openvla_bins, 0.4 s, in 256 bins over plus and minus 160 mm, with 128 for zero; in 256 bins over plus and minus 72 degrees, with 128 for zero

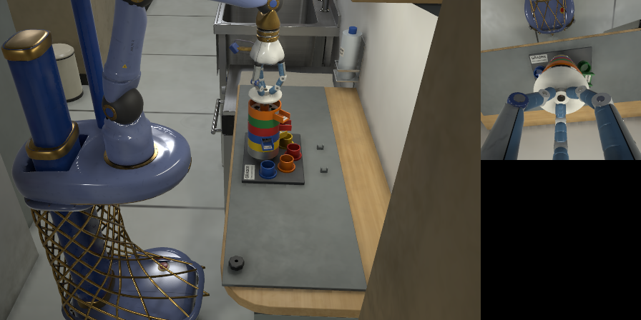R 71 -202 1311, 0 80 60, 64 -46 62, 19, tips 0 -18 146, 16 9 146, -15 8 147. Base. Camera 1742, 0 -80 -60

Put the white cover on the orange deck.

128 142 138 128 128 128 8 128 128 128 128 128 128 128 128 128 128 128 128
